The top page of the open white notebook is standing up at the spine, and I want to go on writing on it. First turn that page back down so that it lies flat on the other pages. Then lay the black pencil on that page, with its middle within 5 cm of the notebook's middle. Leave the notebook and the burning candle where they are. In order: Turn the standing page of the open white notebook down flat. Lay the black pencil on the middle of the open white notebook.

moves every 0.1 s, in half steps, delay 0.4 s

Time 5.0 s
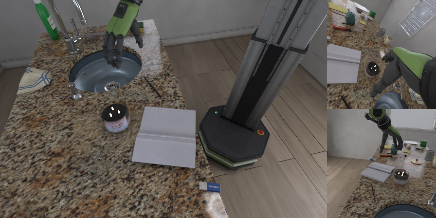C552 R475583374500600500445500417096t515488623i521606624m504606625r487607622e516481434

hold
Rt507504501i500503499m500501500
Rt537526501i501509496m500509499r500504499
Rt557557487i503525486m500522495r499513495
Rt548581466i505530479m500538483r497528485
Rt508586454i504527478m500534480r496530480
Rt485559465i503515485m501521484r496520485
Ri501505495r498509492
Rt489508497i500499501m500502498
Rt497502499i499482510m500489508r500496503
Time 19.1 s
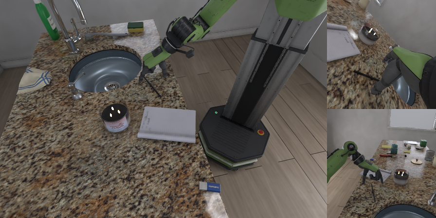C552 R489628397487599510406491467059t516496625i515597626m506544575r490540567e545610463

R500524502500500498500t501510487i502490493
R500524500500500498500t501512493i501491498
R500524500500500498500t501510498i500495500
R500524500500500498500t500504499i500496500
R502524500500500498500
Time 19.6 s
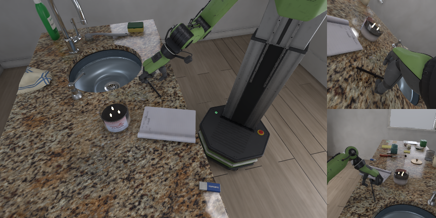C552 R489635397489599511406493466029t516515609i517574608m506544575r490540567e547612465

R502524499499498498500t500499500
R500524498t500502500
R500522500t501503500
R500518500t500501499i500497499m500500499r500500499
R500514500500498500500t500505498i501493497m500500497r500500497
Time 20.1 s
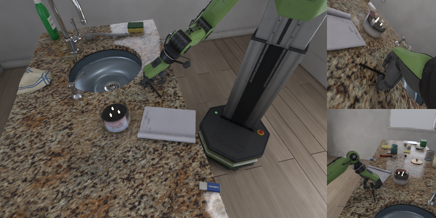C552 R489642397491599511406496466017t517523606i517568608m506544575r490540567e549613465

R500508500t500501500i500498500m500500499r500500499
Ri499503501m500500501r500500501
hold
Rt501499502
Rt501502502i500497501
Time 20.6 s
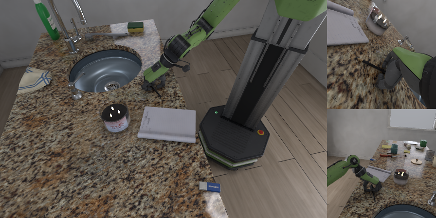C552 R489646397492599510407496464011t517528605i518563606m506544572r490540565e550613466

Rt501504501
R500502502i500495501
Rt501504500i501495500
Ri501495500
Rt500502500i500495500
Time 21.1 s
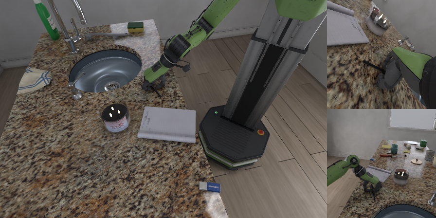C552 R489645397492599510407496464011t516528606i517565608m506544574r490540566e550613466

Rt500502500i500495500
Rt500503500i500495500
Rt500503500i500495500
Rt500503500i500496500
Rt500500499i500499499
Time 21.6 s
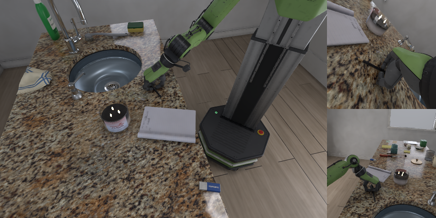C552 R489645397492599510407496464002t517533606i518557608m506544574r490540566e550613466

R500504502t501504497i501496497m500500498r500500498
Rt501507496i501493496m500500497r500500497
Rt501508496m500500497
Rt501508497i502492496m500500497r500500497
R500500500i502491496m500500497r500500497
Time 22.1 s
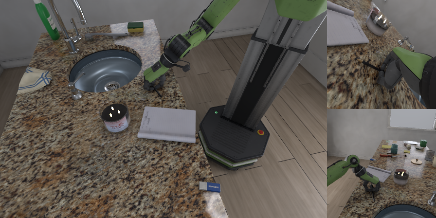C552 R489645397492599510407496464000t517535606i519554607m506544574r490540566e550613466

R500494500m500500497r500500497
R500486500502502500500i500491495m500500497r500500497
R500472500
R500462500500502502500m500500497r500501497
R500456500499502504500
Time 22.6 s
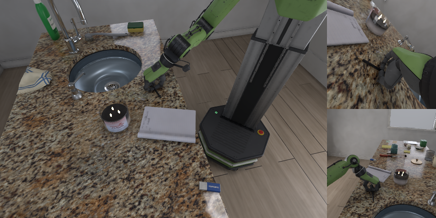C552 R489645397492599510407496465000t518537605i522553608m507544568r490540561e550613466

R500458500501502504500
R500472500t501508496m500501498r499501499
hold
hold
Rr500501499
